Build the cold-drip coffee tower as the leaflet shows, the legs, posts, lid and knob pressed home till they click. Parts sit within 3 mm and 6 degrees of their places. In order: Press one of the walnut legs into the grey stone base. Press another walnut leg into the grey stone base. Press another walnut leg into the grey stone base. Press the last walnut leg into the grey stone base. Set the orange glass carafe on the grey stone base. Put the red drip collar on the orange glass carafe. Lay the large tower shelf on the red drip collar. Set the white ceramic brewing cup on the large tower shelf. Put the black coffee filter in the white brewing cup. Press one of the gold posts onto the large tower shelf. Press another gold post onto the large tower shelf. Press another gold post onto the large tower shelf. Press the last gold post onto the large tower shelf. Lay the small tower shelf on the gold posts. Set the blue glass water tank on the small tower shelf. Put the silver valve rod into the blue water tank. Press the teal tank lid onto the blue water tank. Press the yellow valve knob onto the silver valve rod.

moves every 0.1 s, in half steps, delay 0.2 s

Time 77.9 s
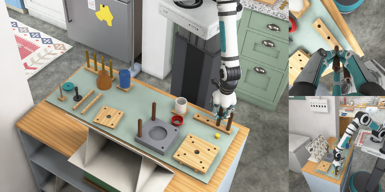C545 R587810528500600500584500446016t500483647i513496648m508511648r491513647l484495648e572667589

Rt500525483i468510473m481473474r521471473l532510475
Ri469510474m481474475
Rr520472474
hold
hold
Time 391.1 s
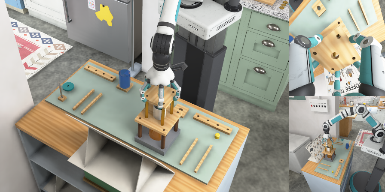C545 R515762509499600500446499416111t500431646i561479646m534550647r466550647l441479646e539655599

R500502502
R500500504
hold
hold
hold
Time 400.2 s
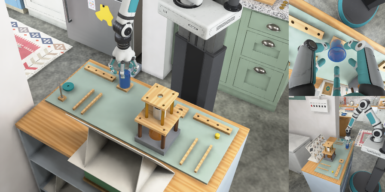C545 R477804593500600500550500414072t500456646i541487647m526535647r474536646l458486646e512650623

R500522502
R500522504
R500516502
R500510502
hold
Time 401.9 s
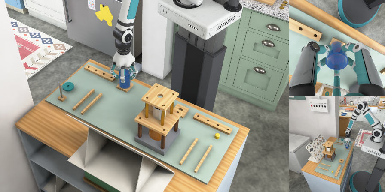C545 R477812593500600500550500414056t500464646i533489647m521528647r478530646l467489647e507655619

Rt500501500i497501499m498498499r500499500l502500499
Rt500506498i490503497m494491496r504494497l509503497
Rt500512496i483505494m490486494r508489494l516505494
Rt500514495i480506492m488483492r511485493l520506492
Rt500513495r511486493l519506492
hold
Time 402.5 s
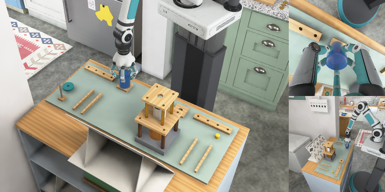C545 R477812593500600500550500414052t500466646i532490647m519527646r480527646l468490646e507655619

hold
Rm490484492
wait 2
R500496502
R500492502
R500486502
R500484502
R500484502
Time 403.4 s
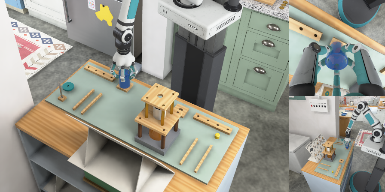C545 R477811593500600500550500414051t500467646i531490646m519527646r480527646l468490646e508655619

R500484502
R500484502
R500484502
R500484502
R500484502
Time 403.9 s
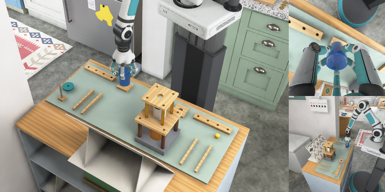C545 R477807593500600500550500414051t500467646i531490646m519527646r480527646l468490646e510652621

R500486502
R500490502
Rt500513494i481505492m491483492l518507492
hold
hold
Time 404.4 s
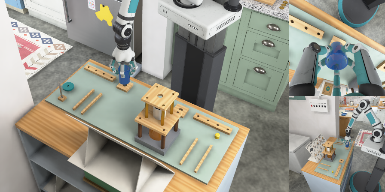C545 R477804593500600500550500414051t500467646i531490646m519527646r480527646l468490646e512650622

hold
hold
R502480500
R504458496
R506436492
R507426486
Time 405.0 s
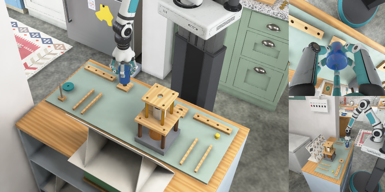C545 R477803593500600500550500414051t500467646i531490646m520527646r480527646l468490646e513650623

R509422477
R512426471
R518432465
R521436457
R523436453
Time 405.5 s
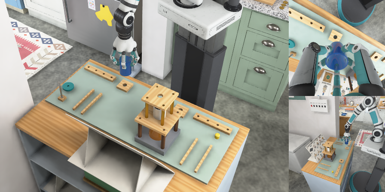C545 R479784587500600500550500414051t500467646i531490646m520527646r480527646l468490646e524641630

R525436452
R525438454
R525440454
R525442454
R525442454
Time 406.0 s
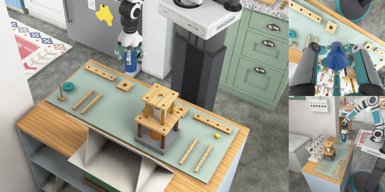C545 R486767574500600501550500414051t500467646i531490646m520527646r481527646l468490646e534636633

R525440452
R523440451
R523442451t500513495i482506493m490484493r511486493l518505493
R523442451
R529448448
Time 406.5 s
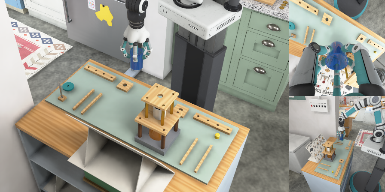C545 R493752561500600501550500414051t500467646i531490646m520527646r481527646l468490646e539635634

R533456444
R534472436
R534486430
R534496428
R534498428r510485492
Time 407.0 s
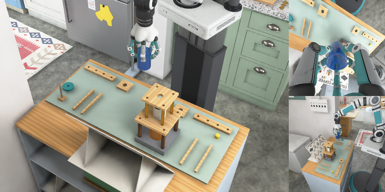C545 R501740545500600501550500414051t500467646i531490647m520527647r481527646l468490646e541636629

R536498430
R536498428
R534500428
R532502432
R525508448
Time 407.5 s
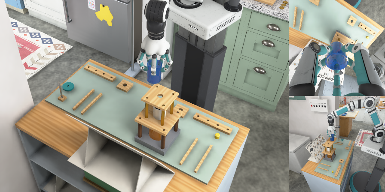C545 R511739524500600501550501414051t500467646i531490647m520527647r481527646l468490646e541643615

R516512469
R505510490
R500504502
R500504506
R500506504
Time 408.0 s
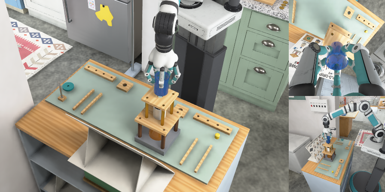C545 R517742511500600501550501414051t500467646i531490647m520527647r481527646l468490646e541649606

R500506504
R498502504
hold
R500498504
hold
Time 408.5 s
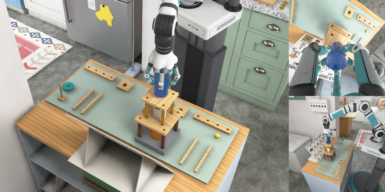C545 R517744511500600500550500414051t500467646i531490647m520527647r481527646l468490646e541649605

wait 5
R500496504
hold
R500496506
hold
hold
hold
R498498502
R496500502
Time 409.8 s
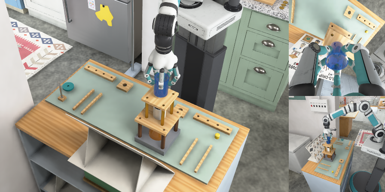C545 R517744512500600500550500414051t500467646i531490647m520527647r481527646l468490646e541649606

R496500502502500498500
R498502502
R498502504
R500502504
R500502504
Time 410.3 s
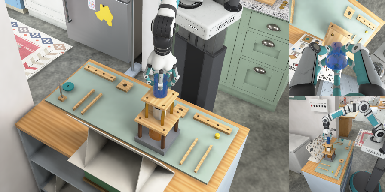C545 R516745511501600501550501414051t500467646i531490647m520527647r481527646l468490646e541650605

R500504506
hold
R498500504
hold
hold
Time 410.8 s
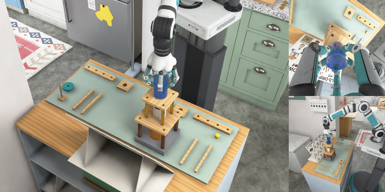C545 R516747512501600501550500414051t500467646i531490647m520527647r481527646l469490646e540650604

hold
R500498504
R500500504
R500502504
R500502504
R500502504
R500502504
hold
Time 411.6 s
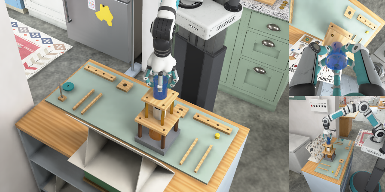C545 R516747512501600501550500414051t500467646i531490647m520527647r481527646l468490646e540650604

R500500504
hold
hold
hold
hold
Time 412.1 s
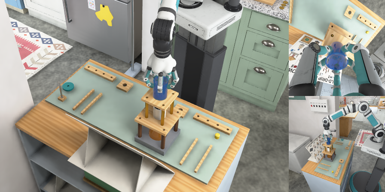C545 R516748512501600501550500414051t500466646i532490647m520527647r481527646l468490646e540650604

hold
Rt500507498i490503497m495492497r505492497l509503497
Rt500501500i499500500m500499500r500499500l501500500
Rt500499500i501500500m500501500r500501500l499500500
hold
Rt500499500m500500499r500500499
Ri501500500m501500500r499500500l499500500
Rt500495500i505498500m503504500r497503500l495498500
Rt500491500i510496499m506508500r494508500l491496500
Rt500493500i508497500l492497500
R500498502t500496500i505499500m503504500r497504501l495498500
Ri501500500
hold
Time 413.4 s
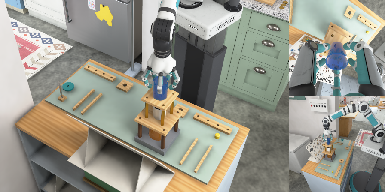C545 R516748512501600501550501414070t500457647i541486647m525534647r475535646l460487647e540650604

hold
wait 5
R500494504
R500480504e500484498
R500462504e500466498
R500452504e500458498
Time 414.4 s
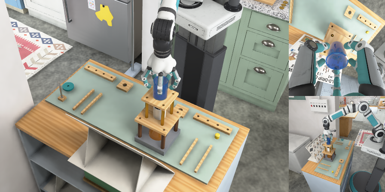C545 R516748512501600501550501414072t500456647i542487647m526536647r474536647l458486647e540651604

R500450504e500460498
R500454504e500462498
R500466504e498464496
R500482504e498478494
hold
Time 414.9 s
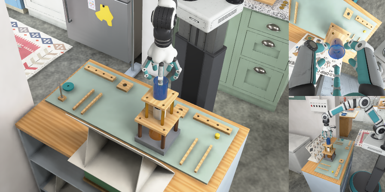C545 R516736512501600501550500414072t500456647i542487647m526536647r474536647l458486647e540640604

hold
hold
R500496504
R498498506t500502500i498500500m499499500r501498500l501501500
R485502513t500505500i495502500m496496500r503495500l505502500
R465504524t500508500i492503500m495493500r505493500l508503500
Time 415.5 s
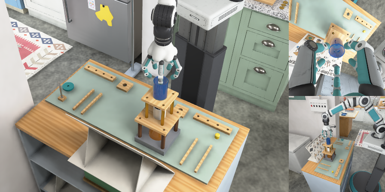C545 R516735512501600501550501414072t500456647i542487647m526536647r474536647l458486647e540637604

R446506539t500510500i490503500m493491500r506491500l510503500
R431506550t500511500i489503500m493491500r507491500l511503500
R423506553t500511500i489504500m493490500r507490500l511504500
R423506553498500502500t500505500i490503500m493491500r504495500l511504500
R425508553t500505500i494502500m496495500r504495500l505502500
